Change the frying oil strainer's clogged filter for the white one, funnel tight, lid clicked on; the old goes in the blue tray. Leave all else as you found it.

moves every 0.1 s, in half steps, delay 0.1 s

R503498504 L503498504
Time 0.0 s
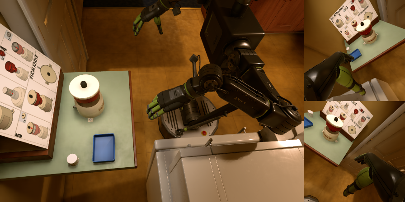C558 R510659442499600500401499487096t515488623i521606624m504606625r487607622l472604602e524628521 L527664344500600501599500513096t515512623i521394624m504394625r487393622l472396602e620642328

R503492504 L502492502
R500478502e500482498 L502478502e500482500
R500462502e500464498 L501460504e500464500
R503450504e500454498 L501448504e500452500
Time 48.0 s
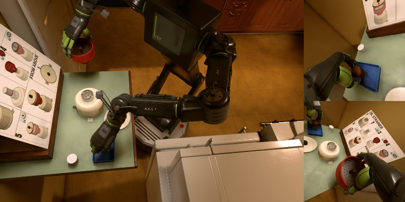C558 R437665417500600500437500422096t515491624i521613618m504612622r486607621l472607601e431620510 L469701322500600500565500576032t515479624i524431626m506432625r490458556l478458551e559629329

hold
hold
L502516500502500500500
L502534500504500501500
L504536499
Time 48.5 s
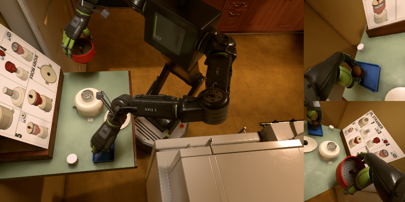C558 R437665417500600500437500422096t515491624i521613618m504612622r486607621l472607601e431620510 L469704322500600501565499576032t515479624i524431626m506432625r490458556l478458551e558632328

L504526499502500502500
L504514501
L504502501500500502500
hold
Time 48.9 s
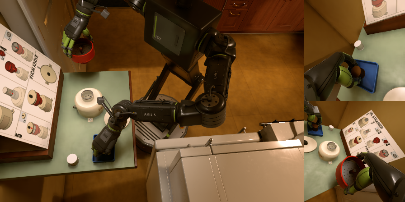C558 R437665417500600500437500422096t515491624i521613618m504612622r486607621l472607601e431620510 L469709322499600503565499576032t515479624i524431625m506432625r490458556l478458551e558634328

hold
L502500502500498500500t501487497i499507498m500506498r500499500
Lt500496499i499502499m500502499r500499500
Lt500501500i500499500m500499500r500501500
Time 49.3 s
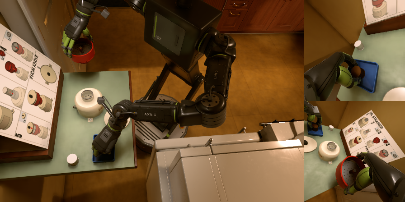C558 R437665417500600500437500422096t515491624i521613618m504612622r486607621l472607601e431620510 L469709322499600503565499576033t515479624i524431625m506432625r490457556l478458551e558634328

L502496500t500503500i500497500m500497500r500501500
L502480500t500505500i500495500m500495500e498484502
L498462498500502500500t501516500i500482500m500483500r500501504l501502502
Rm501488503r501497501 L475452489500508500500t501521500i500477500m500477500l501503503
L444452475498514500500t500516500m500481500r500501507l500502505
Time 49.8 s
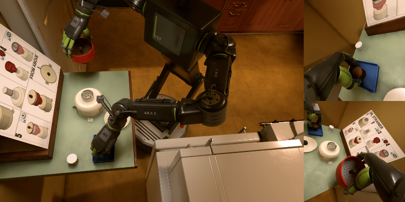C558 R437665417500600500437500422096t515491624i521613618m504612622r486607621l472607601e431620510 L468705322499600503565498576047t515486624i524423626m506424625r490459557l478459551e558631328

L413468463498518498500l500501503
L397490456498522498500i499498500r500500504l500500502
L403506459498522500500l501500502
L421514465496518501500r500500502
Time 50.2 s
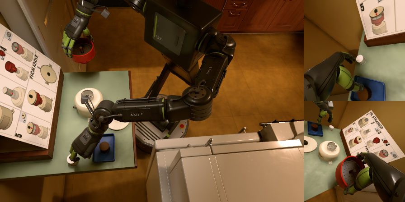C558 R437665417500600500437500422096t516491624i521613618m504611623r486606622l472607601e431620510 L448699313501600502576498565082t515502624i524405625m506405625r490460564l478461556e540636336

L455522479496510503500
L484528491498504502500l500500502
L502518498
L504506501
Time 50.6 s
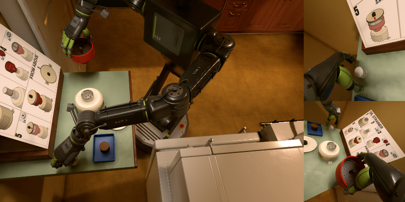C558 R437665417500600500437500422096t516491624i521613618m504611623r486606622l472607601e431620510 L439704309501600501580499560082t515502624i524405626m506405625r490460566l479461558e533643341

L504500499
hold
hold
hold
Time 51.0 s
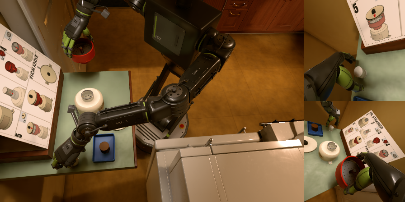C558 R437665417500600500437500422096t516491624i521613618m504612623r486606622l472607601e431620510 L439705309500600501580499560082t515502624i524405626m506405625r490460566l479461559e533643341

L504498501
hold
L504500501t500494500i500505500m500506500
L504510501t500488500i500511500m500512500e493500506
L504520499498500500500t500488500i500511500m500512500e491510506
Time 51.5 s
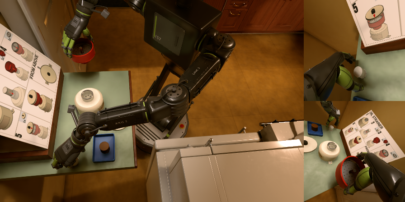C558 R437665417500600500437500422096t516491624i521613618m504612623r486606622l472607601e431620510 L439706309500600501580499560071t515497624i523410626m506411626r490460566l479461559e533643341

L504520499t500488500i500511500m500512500e495512505
L504518501t500489500i500511500m500512500
Lt500490500i500512500m500512500
L504502501t500491500i500512500m500513500
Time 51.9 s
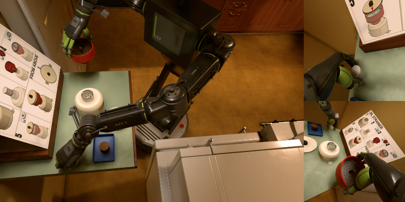C558 R437665417500600500437500422096t516491624i521613618m504611623r486606622l472607601e431620510 L439710309500600500580500560042t515483624i523425626m506426626r490460566l479461559e532645342

Lt500491500i500513500m500513500
Lt500497500i500509500m500501500
L504498501t501494499i500501499m500502498
L504496501t502486497i499502498m499504497r500500497l500499498
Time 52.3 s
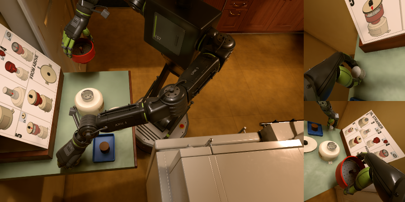C558 R437665417500600500437500422096t516491624i521613618m504611623r486606622l472607601e431620510 L439710309500600500580500560034t514481625i524432626m507432626r490460566l479461559e532645342

L504482501l501500497
L504460501t501486497i499508498m500508498l501499497
L504432501r500500497l501499498
L505410503l500500498
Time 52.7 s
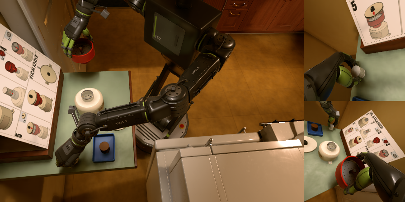C558 R437665417500600500437500422096t516491624i521613618m504612623r486606622l472607601e431620510 L439705309500600500580500560033t515479624i524431625m506432626r491460563l479460556e533643341

L505396513500502502500r499500497l500500498
L505394525e508444498
L510408549500504500500r500500497l500499498e514440499
L512428575500508500500e518444498
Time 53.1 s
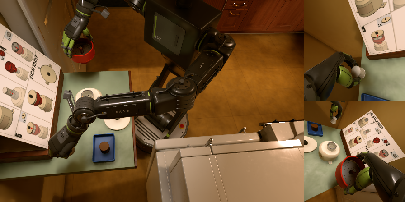C558 R437665417500600500437500422096t516491624i521613618m504612623r486606622l472607601e431620510 L440681315499600499581501559033t515479624i524431625m507432626r490460559l479460554e537628340

Rt498520503m501489502 L514454595500508500500t501485497r500499497l500499498
L516476605500508500500t501484496i499508498m499508497l500499498
L517492611502510500500t501482496i499509498m499509497
L515494611502510500500t501481496r500499499
